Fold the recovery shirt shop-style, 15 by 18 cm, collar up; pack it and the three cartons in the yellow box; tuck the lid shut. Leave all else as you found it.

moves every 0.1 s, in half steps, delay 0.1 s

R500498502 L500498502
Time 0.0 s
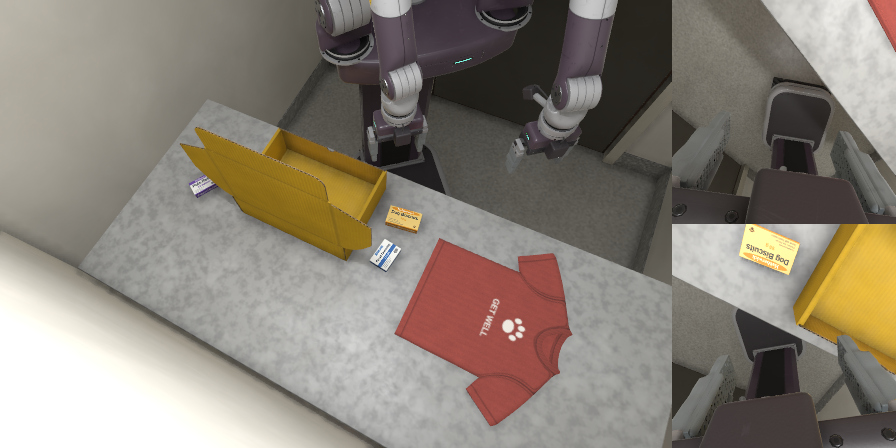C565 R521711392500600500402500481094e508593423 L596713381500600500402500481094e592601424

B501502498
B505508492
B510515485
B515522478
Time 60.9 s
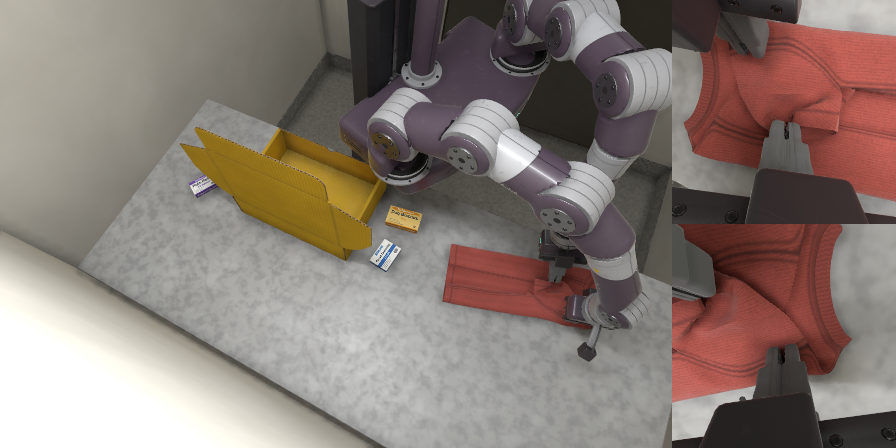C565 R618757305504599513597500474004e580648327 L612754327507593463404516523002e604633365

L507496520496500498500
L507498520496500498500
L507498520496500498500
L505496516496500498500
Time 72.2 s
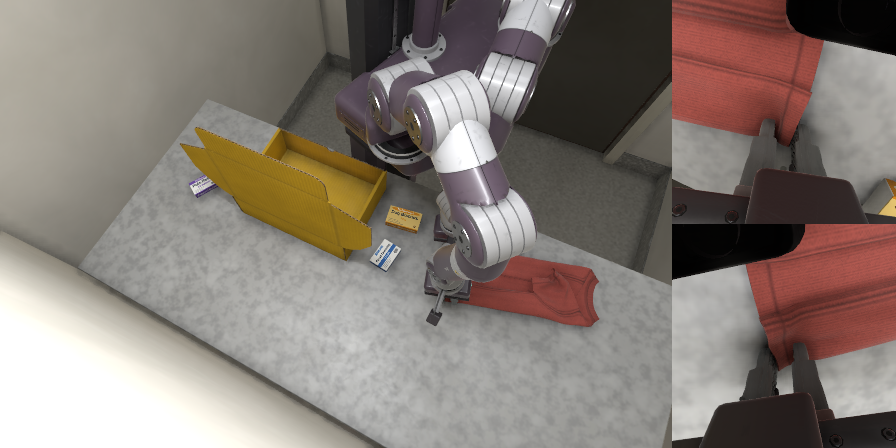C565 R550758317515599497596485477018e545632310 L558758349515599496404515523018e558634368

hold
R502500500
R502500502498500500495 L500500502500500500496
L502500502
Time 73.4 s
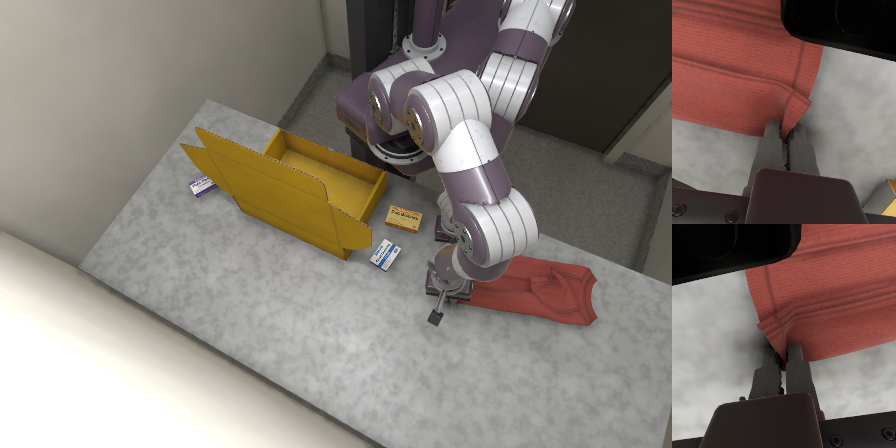C565 R551758317515599496596484477009e546632310 L559758349515599496404516523010e558634368

hold
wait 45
R500500502500500500497 L502500502500500500497
R502500502
L502500502
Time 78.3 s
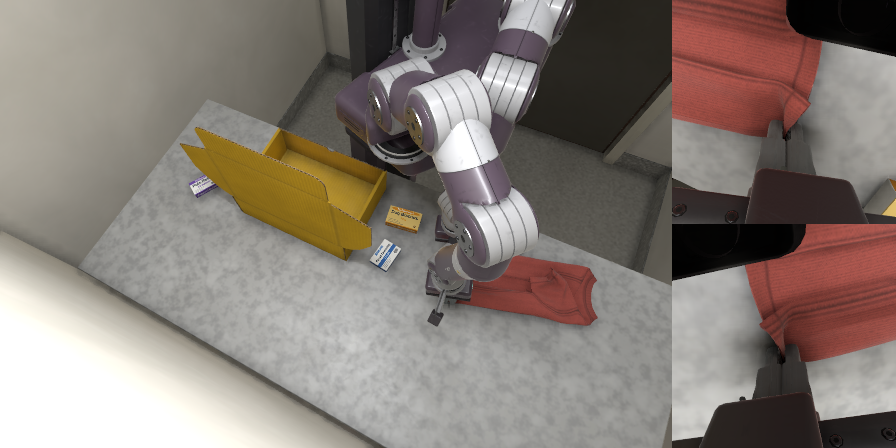C565 R551758317515599496596484476005e546632310 L559758348515599496404516523005e558634368

R502500502500500500503
R500500502500500500495
R500502502 L502500502
R502502502
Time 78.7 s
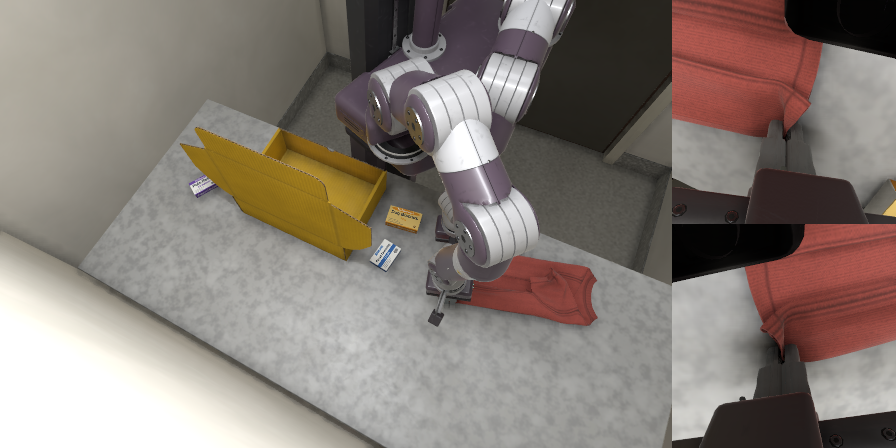C565 R551758317515599496596484477004e546632310 L559758348515599496404516523005e558634368

hold
L502500504
hold
L502500502
hold
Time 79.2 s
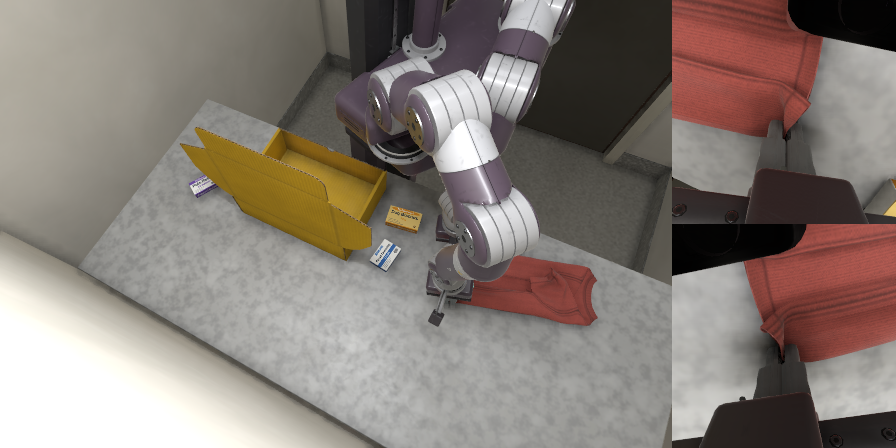C565 R551758317515599496596484477004e546632310 L559758349515599496404516523005e558634368

hold
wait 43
R502498502 L500498502
R502496502 L502494502
R504492500 L504490502500500502500
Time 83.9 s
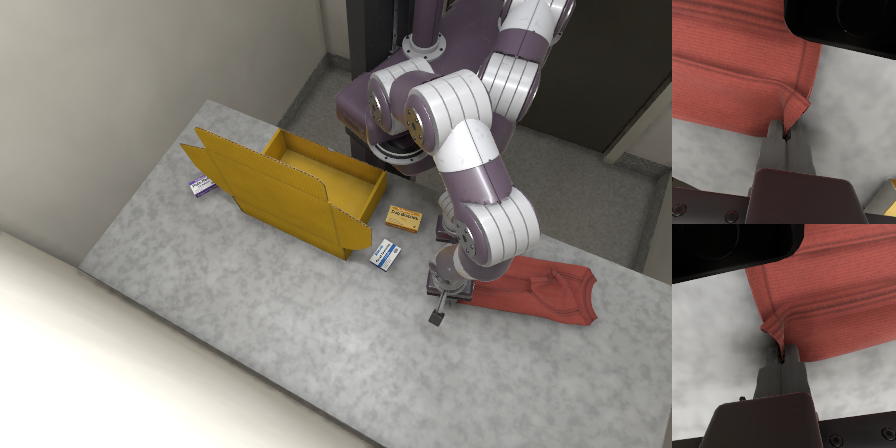C565 R551758317515599496596484477004e546632310 L559758348515599496404516523005e558634368

R506486500500500502500 L504486502
R508480499500500504500 L508482501500500502495
R510478499500500504500 L512480501500500504500
R512476501500500504500 L514478501500500504500
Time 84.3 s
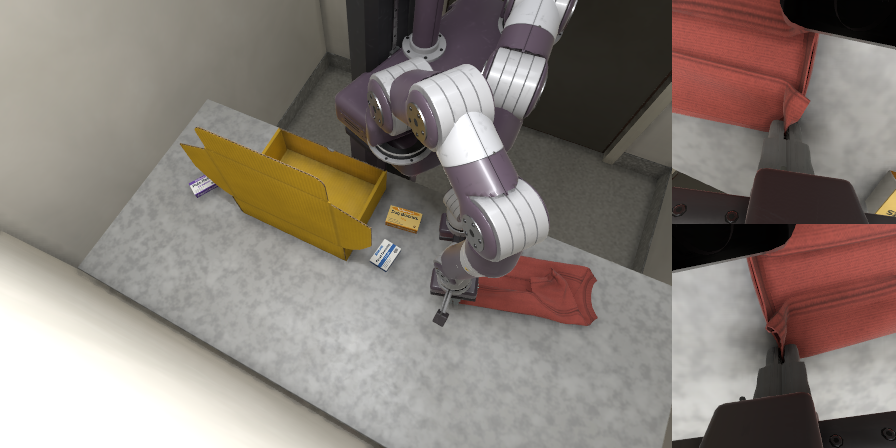C565 R553755316513599496596486476004e548629311 L561754348513599496404514523003e560631367

R514476501502500504500 L516476499502500504500
R518474501502500506500 L518474499502500504500
R520470501502502506500 L522472500502500506500
R524468498502502506500 L526468500503500508500
